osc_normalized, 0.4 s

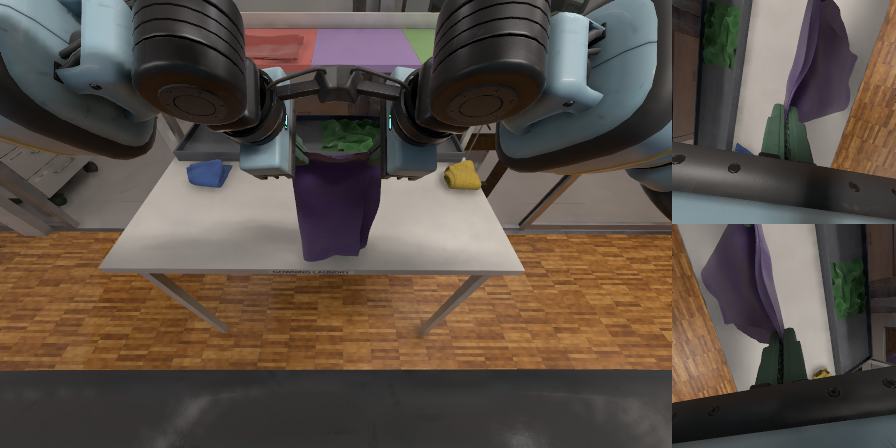R 485 -62 1120, 57 21 -80, 82 0 58, 2. L 487 56 1119, 56 -22 -80, -82 1 -57, 2. Base. Head 0 52. Camera 171 0 1345, 62 0 -78, 0 -100 0

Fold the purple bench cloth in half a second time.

[-0.127, -0.001, 0.129, 0.001, 0.099, -0.010, 1.00, -0.125, 0.001, 0.126, 0.005, 0.110, 0.005, 1.00, 0.000, 0.000, 0.000, 0.000, 0.000]
